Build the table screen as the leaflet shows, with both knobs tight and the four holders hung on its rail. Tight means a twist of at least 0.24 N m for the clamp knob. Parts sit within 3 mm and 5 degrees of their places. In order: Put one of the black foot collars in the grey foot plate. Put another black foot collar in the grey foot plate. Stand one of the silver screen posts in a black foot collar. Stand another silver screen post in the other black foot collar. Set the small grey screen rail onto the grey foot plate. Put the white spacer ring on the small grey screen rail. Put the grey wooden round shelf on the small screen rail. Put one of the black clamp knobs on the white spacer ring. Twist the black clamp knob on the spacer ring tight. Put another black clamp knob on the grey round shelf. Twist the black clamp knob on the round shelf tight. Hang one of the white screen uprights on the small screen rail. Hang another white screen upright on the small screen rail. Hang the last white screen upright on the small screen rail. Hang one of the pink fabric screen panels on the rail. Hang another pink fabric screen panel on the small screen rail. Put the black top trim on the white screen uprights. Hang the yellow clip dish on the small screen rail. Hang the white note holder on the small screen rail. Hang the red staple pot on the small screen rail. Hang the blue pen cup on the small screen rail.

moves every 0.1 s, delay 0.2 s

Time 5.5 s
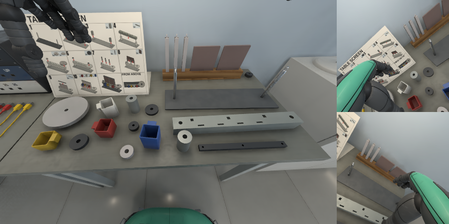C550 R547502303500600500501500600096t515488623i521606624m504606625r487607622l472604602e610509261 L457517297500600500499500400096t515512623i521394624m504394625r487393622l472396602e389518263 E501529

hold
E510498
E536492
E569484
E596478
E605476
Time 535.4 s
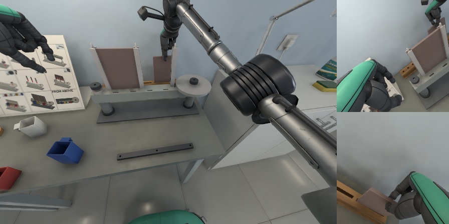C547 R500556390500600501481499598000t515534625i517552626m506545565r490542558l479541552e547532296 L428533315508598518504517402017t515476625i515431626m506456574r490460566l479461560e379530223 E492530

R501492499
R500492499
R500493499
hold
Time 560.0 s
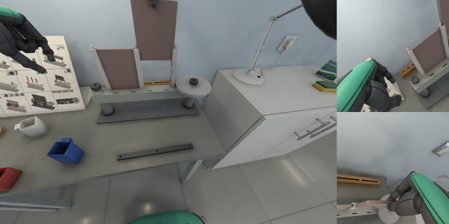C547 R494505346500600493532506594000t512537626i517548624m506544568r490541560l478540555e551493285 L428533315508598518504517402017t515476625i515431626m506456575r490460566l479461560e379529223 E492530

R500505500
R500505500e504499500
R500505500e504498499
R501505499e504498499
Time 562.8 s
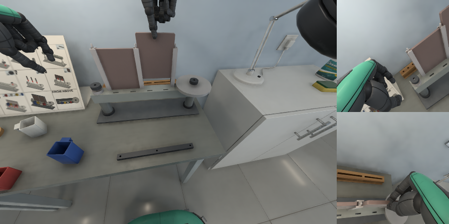C547 R494522346500600493532506594000t512537626i517548624m506544568r490541560l478540555e558499289 L428533315508598518504517402017t515476625i515431626m506456575r490460566l479461560e379529223 E492530

R500505500
R500505500
R500505499
R500506499
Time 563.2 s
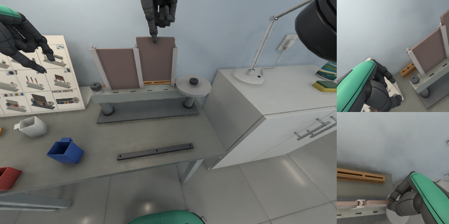C547 R494525346500600493532506594000t512537626i517548624m506544568r490541560l478540555e559500290 L428533315508598518504517402017t515476625i515431626m506456575r490460566l479461560e379529223 E492530

R501505499
R501505499
R500505499e501499500
R500506499e501499500
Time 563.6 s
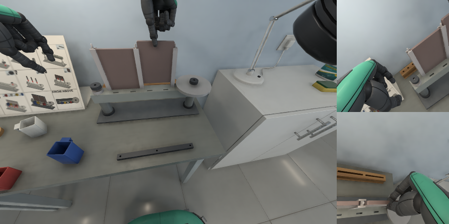C547 R494527346500600493532506594000t512537626i517548624m506544568r490541560l478540555e560501290 L428533315508598518504517402017t515476625i515431626m506456575r490460566l479461560e379529223 E492530

R500506500
R500506500
R500506499
R500505499
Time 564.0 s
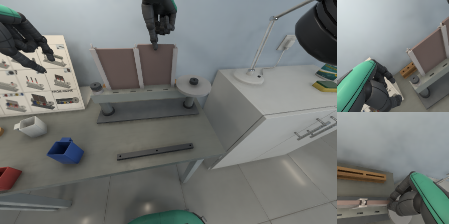C547 R494530346500600493532506594000t512537625i517548624m506544568r490541560l478540555e561501290 L428533315508598518504517402017t515476625i515431626m506456575r490460566l479461560e379529223 E492530

R500505499
R500504499
R501503500
R500499500
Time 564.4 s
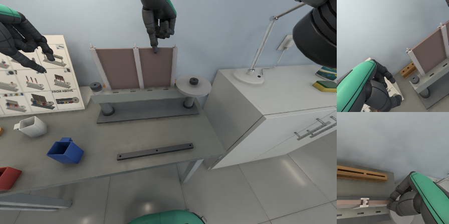C547 R494532346500600493532506594000t512537625i517548624m506544568r490541560l478540555e562502291 L428533315508598518504517402017t515476625i515431626m506456575r490460566l479461560e379529223 E492530

hold
hold
hold
R501499499
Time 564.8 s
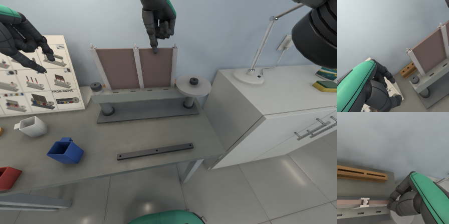C547 R494532346500600493532507594000t512537625i517548624m506544568r490541560l478540555e561503291 L428533315508598518504517402017t515476625i515431626m506456575r490460566l479461560e379529223 E492530

hold
Rt502506499i501497499
Rt500501500i500499500
Rt500499500i500501500
Rt500499500i499501501
Rt501498500i500502501
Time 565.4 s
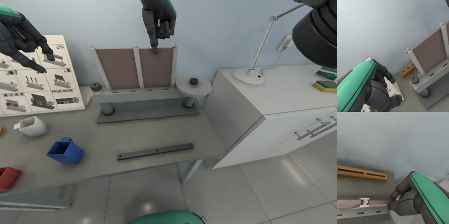C547 R494532346500600493532507594000t512537626i518548625m506544568r490541560l478540555e562502291 L428533315508598518504517402017t515476625i515431626m506456575r490460566l479461560e379529223 E492530

Rt501497500i500502501
Rt502494499i499509500m500500502r500500502l500499501
Rt502491499i497519500m500500504r500499503l500499503
R500500500t502488499i498518499m500500504r500499504
Ri499512500r500499503l500500503
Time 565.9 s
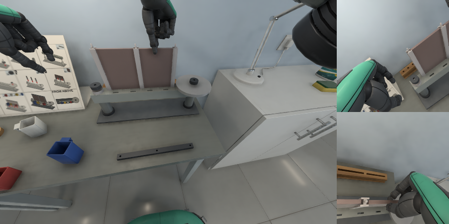C547 R494532346500600493532507594000t512533626i517552626m506544569r490541561l478540556e562502291 L428533315508598518504517402017t515476625i515431626m506456575r490460566l479461560e379529223 E492530

Rt501497500m500500502
Rt501500500r500500501
hold
hold
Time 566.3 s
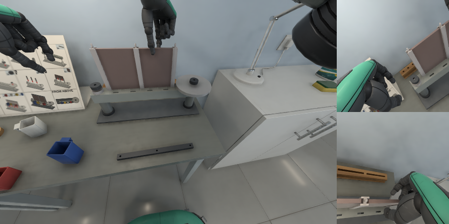C547 R494532346500600493532507594020t514522625i515570625m506544573r490540565l478540559e562503291 L428533315508598518504517402017t515476625i515431626m506456575r490460566l479461560e379529223 E492530

hold
R500499499
R500497499
R500493499
R500491500
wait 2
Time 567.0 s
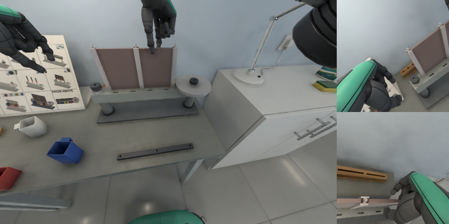C547 R494531346500600493532507594019t515523625i515570626m507544574r490540565l478540559e561502291 L428533315508598518504517402017t515476625i515431626m506456575r490460566l479461560e379529223 E492530

hold
hold
hold
R500494499e499502501 L500495499e501499501
R501486498e497504502 L500487498501500500500e502495502
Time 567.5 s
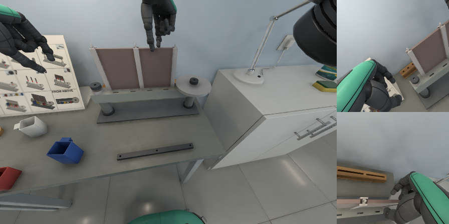C547 R494530346500600493532507594019t515523625i515570626m507544574r490540565l478540559e561502290 L428533315508598518504517402017t515476625i515431626m506456575r490460566l479461560e379529223 E492530

R500477498e494501501 L501478497e503491503
R501473498501500500500e492499500 L501473497e504489505
R500471499e492492497 L501472499e505484504
R500478499e493490495 L500478500e504483501
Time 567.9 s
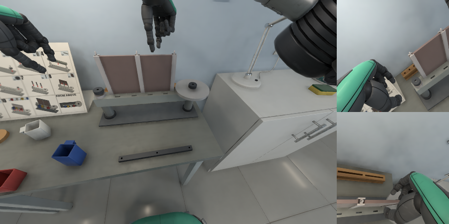C546 R491527350500600493533506594019t515523625i515570626m507544574r490540565l478540559e556507295 L425531319508598519504518402017t515476625i515431626m506456575r490460566l479461560e375532229 E492530

R500482500e494489495 L500481500e504484499
R500481500e493488494 L500480500e504483499
R500479500e493486493 L500478500e505482500
R500478500e492486493 L500478500e505482500
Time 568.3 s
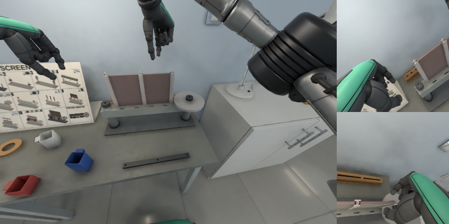C543 R489527352500600494533506594019t515523625i515570626m507544574r490540565l478540559e551511295 L423531321508598518504518402017t515476625i515431626m506456575r490460566l479461560e375534232 E492530

R500480501e491487493 L500480501e505484501
R500483501499500500500e490490494 L500482502e506486502
R499487502e490493494 L500486502e506488501
R500494502e491500496 L500493501499500500500e505494500
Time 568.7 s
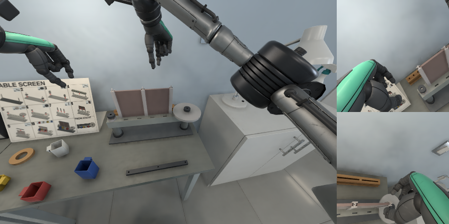C540 R489533363500600494533506594019t515523625i515570626m507544574r490540565l478540559e548521303 L423537332508598518504518402017t515476625i515431626m506456575r490460566l479461560e377542243 E492530

R500500501e494505498 L500499501e504500501
Re497505500 Le502503502
hold
hold
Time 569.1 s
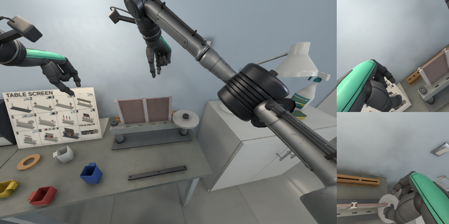C539 R487542367500600493533507594019t515523625i515570626m507544574r490540565l478540559e542531305 L421545336508598517504517402017t515476625i515431626m506456575r490460566l479461560e377550246 E492530

hold
Rt500499500i500502500m500500501
Rt500492501i501510501m499501510
Rt500480501i502522501m498513534
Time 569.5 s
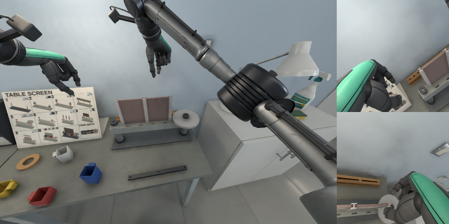C539 R487542367500600493533507594019t515523625i515570626m507544574r490540565l478540559e542531305 L421545336508598517504517402017t515476625i515431626m506456575r490460566l479461560e378550246 E492530

R500499500t500471499i505528499m498541547
Rt500474497i507523497m500554537
Rt500484497m502547515
Ri504506499m502526502
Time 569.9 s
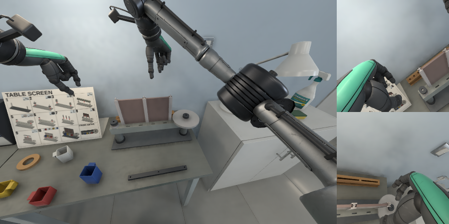C539 R487542367500600493532507594069t515499625i519597626m504569619r490540565l478540559e542531305 L421545336508598517504517402017t515476625i515431626m506456575r490460566l479461560e378550246 E492530

hold
hold
R500502493500498500500t500504501i500495501m500500499e508502502
R501506486501497500500t500512502i500490502m500493500e516503503
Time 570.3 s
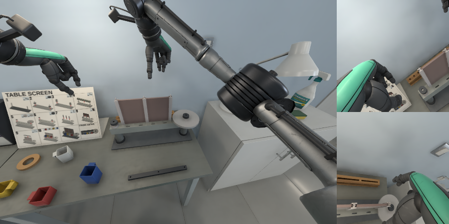C539 R487542367500600493532507594096t515488623i524607624m506606626r490540565l478540559e542531305 L421545336508598517504517402017t515476625i515431626m506456575r490460566l479461560e378550246 E492530

R502511479502496500500t500517501i500487501m500488500e524505503
R502512474502495500500i500488500m500487500e529502502
R502518469502494500500t500511500i500490500m500488500e530502501
R501518469502493500500t500511500i500490500m500488500e530499500
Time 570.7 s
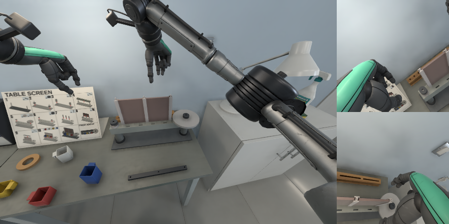C539 R487545360500600495528504596078t515502625i524594626m506597625r490540565l478540559e548532305 L421544336508598518504517402017t515476625i515431626m506456575r490460566l479461560e378550246 E492530

R501518470502493500500i500489500m500488500e529495498 L500498500
R502523471501493500500i500489500m500488500e527495497
R502521472501493501500t500503500i500495500m500495500e525491495
R502523473501493500500t500503500i500496500m500495500e522491495
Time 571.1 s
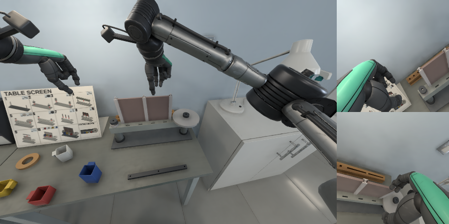C539 R487551349500600499520501598054t515514624i524582626m506583625r490540565l478540559e560532305 L421544335508598517504517402017t515476625i515431626m506456575r490460566l479461560e378550246 E492530

R502525474500493500500t500503500e517499497
R501527476500494500500t500501500m500499500e513508498
R500528477499494500500t500504499i500497499m500498499r500500499l501500499
R500528476499494500500t500501500i500499500m500499500r500500501l501499500
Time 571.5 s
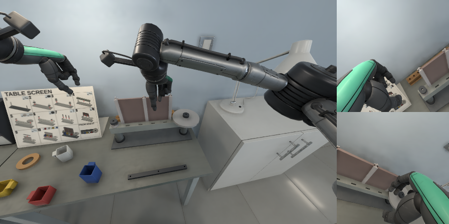C539 R488562337500600501509499600042t515517624i524575626m506575625r490540565l478540559e569529304 L421544336508598517504517402017t515476625i515431626m506456575r490460566l479461560e378550247 E492530

R500530477499494500500t500501500i500501500
R501530479500494500500
R501531481500494500500
R502532482500495500500e508512498
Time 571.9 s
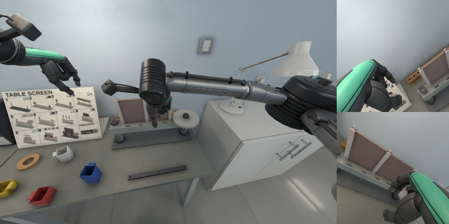C539 R488575328500600501501499600040t515519624i524574626m506574625r490540566l479539559e573536304 L421545336508598518504517402017t515476625i515431626m506456575r490460566l479461560e378550246 E492530

R502532483500495500500
R502532483500494500500
R501532484500494500500
R500532485499494500500
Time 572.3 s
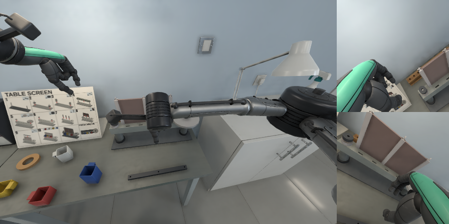C539 R489588321500600501493499600040t515519624i524575626m506574625r490540566l479539560e576541303 L421544336508598517504517402017t515476625i515431626m506456575r490460566l479461560e378550246 E492530

R499533487499496500500
R499533489500497500500
R499534489
R500534489500498500500
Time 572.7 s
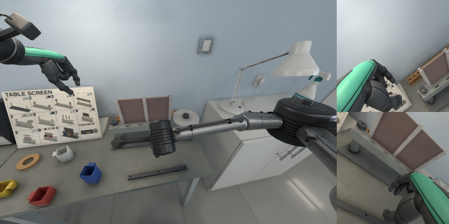C539 R489602315500600500486500599040t515519624i524575626m506574625r490540566l479539560e577548302 L421544336508598518504517402017t515476625i515431626m506456575r490460566l479461560e378550246 E492530

R501535490500498500500
R502535492
R502533494500499500500
R501529495500498501500
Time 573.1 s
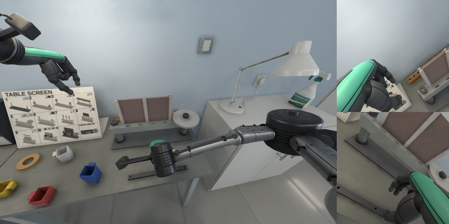C539 R489616311500600501483499599040t515519624i524575626m506574625r490540566l479539560e577555300 L421544336508598517504517402017t515476625i515431626m506456575r490460566l479461560e378550246 E492530

R501522496e499508498
R501515497
R500507499
hold
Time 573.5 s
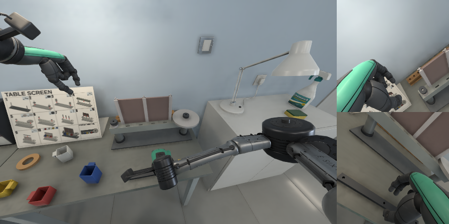C539 R489627309499600501481499598040t515519624i524575626m506574625r490540566l479539560e577561299 L421544336508598517504517402017t515476625i515431626m506456575r490460566l479461560e378550246 E492530

R500500500
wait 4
R501499501
hold
hold
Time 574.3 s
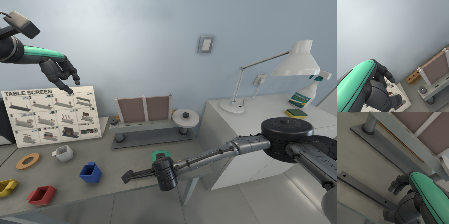C539 R489628309499600501481499598040t515519624i524575626m506574625r490540566l479539560e577561299 L421544335508598517504517402017t515476625i515431626m506456575r490460566l479461560e378550246 E492530

hold
R500501500t500505500i500495500m500496500
R500504500
R500506500t500501500i500499500m500499500
R500507500t500504499i500498499m500498499r500500498l500501499
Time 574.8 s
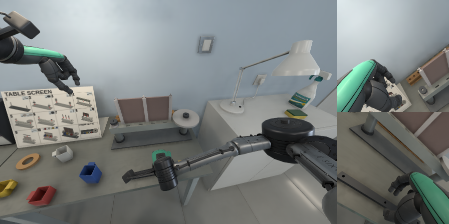C539 R489628309499600501481499598035t515522624i524572626m506572625r490540566l479539560e577561298 L421544335508598517504517402017t515476625i515431626m506456575r490460566l479461560e378550246 E492530

R501506501t500499500i500499500m500499500r501500500l500501500
R501506501t500503500i500497500m500498500r500500499l500500499
R500505501r500501498l500500498
R500505500t500503500i500498500m500498500r500500497
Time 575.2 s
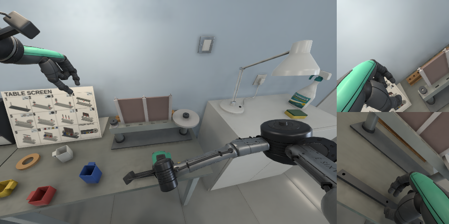C539 R489631309499600501481499598030t515524624i524570625m506570625r490540565l479539559e577563298 L421544335508598517504517402017t515476625i515431626m506456575r490460566l479461560e378550246 E492530

R500505500t500499500i500501500m500501500r500500501l500500501
R500506500m500501500
R500507500
R500506500r500500501l500500501
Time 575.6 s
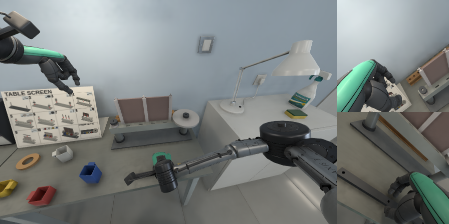C539 R490633310499600501481499598027t515526624i524568625m506568625r490540564l479539558e577564298 L421544335508598518504517402017t515476625i515431626m506456575r490460566l479461560e378550246 E492530

R500505500
R500503500
hold
hold
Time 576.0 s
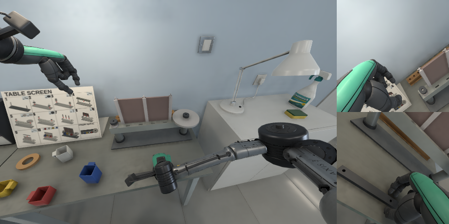C539 R489635310499600501481499598030t515524624i524569625m506569625r490540566l479539559e577565297 L421544335508598517504517402017t515476625i515431626m506456575r490460566l479461560e378550246 E492530

Ri500499500m500499500
Rt500504500i500495500m500496500
Rm500496500
Rt500504500i500495500m500495500
Rt500503500i500495500m500495500
Rt500503500i500495500m500495500
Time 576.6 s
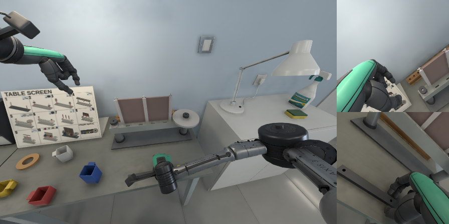C539 R489636310499600501481499598025t515526624i524566625m506567625r490540566l479539560e577565297 L421544335508598517504517402017t515476625i515431626m506456575r490460566l479461560e378550246 E492530

Rt500503500i500495500m500495500
Rt500501500i500499500m500495500
Ri499498500m500499500
Rt501507498i499496498m500498498r500500499l500500499
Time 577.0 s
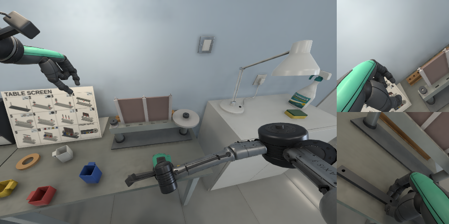C539 R489636310499600501481499598016t515530624i524560626m506561625r490540566l479539560e577565297 L421544335508598517504517402017t515476625i515431626m506456575r490460566l479461560e378550246 E492530

Rt501513496i499494497m500496497r500500497l500500497
Rt501515495i499493497m500495497
Rt501514496i499493498m500494498r500500497l501500497
Rr500500497l501501498
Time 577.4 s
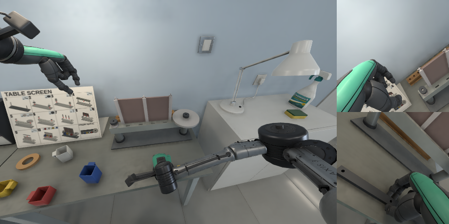C539 R490636310499600501481499598014t515531624i524559625m506560625r490540565l479539558e577565297 L421544335508598517504517402017t515476625i515431626m506456575r490460566l479461560e378550246 E492530

Rl501501498
Rr500500497l500500498
hold
Rr500501497l500500498
R500498500
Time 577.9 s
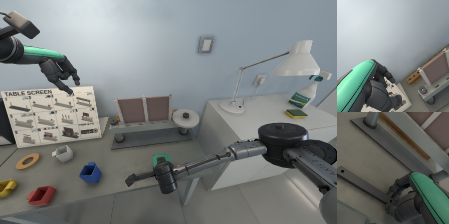C539 R489636310499600501481499598013t515531624i524559625m507560625r490540561l479540555e577565297 L421544335508598518504517402017t515476625i515431626m506456575r490460566l479461560e378550246 E492530

R500496500
R500493500m499494497r500501498l500501499
R500491501e500493502
R500488501
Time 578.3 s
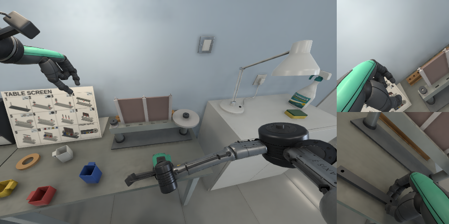C539 R489635310499600501481499598013t515531624i524559625m507560625r490541558l479540552e577565297 L421544335508598517504517402017t515476625i515431626m506456575r490460566l479461560e378550246 E492530

R500485501r499501499l500501499
R500483502
R500481503
R501487502
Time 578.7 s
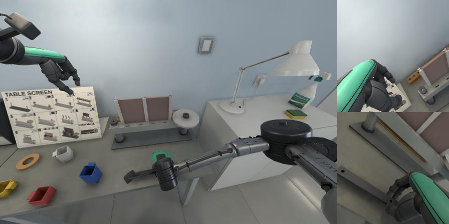C539 R489630310499600501481499598013t515531624i524559625m506560625r490542556l479541551e577563298 L421544336508598518504517402017t515476625i515431626m506456575r490460566l479461560e378550246 E492530

R500493501
hold
hold
R500494501
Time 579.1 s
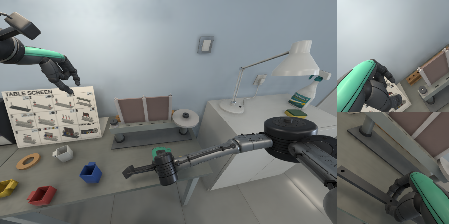C539 R490626311499600501481499598013t515531624i524559625m506560625r489543556l478542551e578561299 L421544336508598517504517402017t515476625i515431626m506456575r490460566l479461560e378550246 E492530

R499486501
R498478503e498488504
R497473505
R496469507500501499500
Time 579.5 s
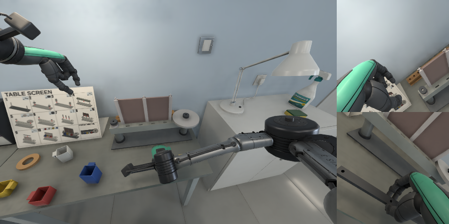C539 R489622311499600501481499598013t515531624i524559625m506560625r489543556l478542551e578560299 L421544336508598517504517402017t515476625i515431626m506456575r490460566l479461560e378550246 E492530

R496468508
R496467509
R496466509e498483504
R495466509e496482504
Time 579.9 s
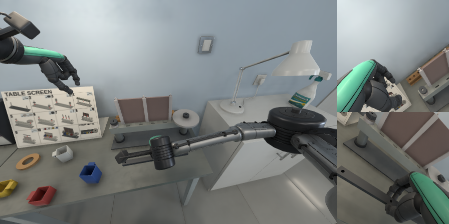C539 R488610314500600501482499598013t515531624i524559625m506560625r489543556l478542551e577554301 L421544336508598517504517402017t515476625i515431626m506456575r490460566l479461560e378550246 E492530

R494467509e495483504
R494466510500501500500
R495466512
R494466514
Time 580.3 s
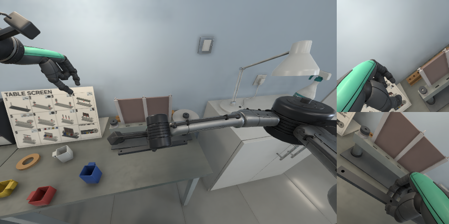C539 R486596318500600501482500598013t515531624i524559625m506560625r489543556l478542551e576547302 L421544336508598518504517402017t515476625i515431626m506456575r490460566l479461560e378550246 E492530

R494466516
R494467516
R494469516500501500500e493484502
R493471518e491484502
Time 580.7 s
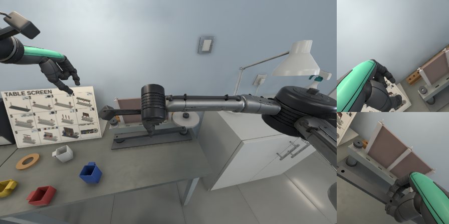C539 R483582324500600500483500599013t515531624i524559625m506560625r489543556l478542551e573542303 L421544336508598517504517402017t515476625i515431626m506456575r490460566l479461560e378550246 E492530

R492473520e490486502
R492475521
R492477522
R492478525501501501500
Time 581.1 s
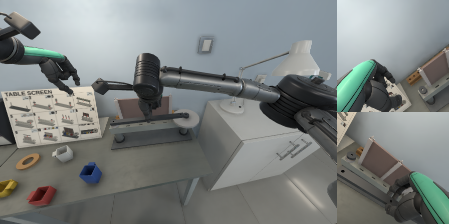C539 R481572331500600500484500599013t515531624i524559625m506560625r489543556l478542551e570536304 L421544336508598518504517402017t515476625i515431626m506456575r490460566l479461560e378550246 E492530

R491479527
R491483530500501500500
R491488532500501500500
R491493532
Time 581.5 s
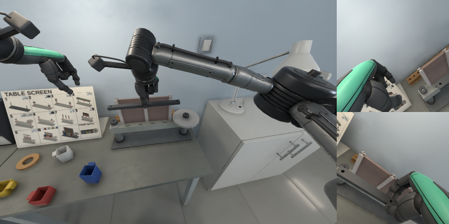C539 R477563341500600501485499599013t515531624i524559625m506560625r489543556l478542551e564532305 L421544335508598518504517402017t515476625i515431626m506456575r490460566l479461560e378550246 E492530

R491498531e484496501
R493502529e485497500
R494504527
R496505521
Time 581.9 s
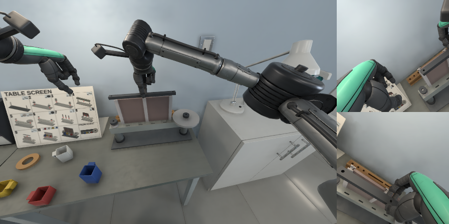C539 R473560355500600500486500599013t515531624i524559625m506560625r489543556l478542551e557530305 L421544335508598517504517402017t515476625i515431626m506456575r490460566l479461560e378550246 E492530

R498507515
R499504508
R499501503
hold
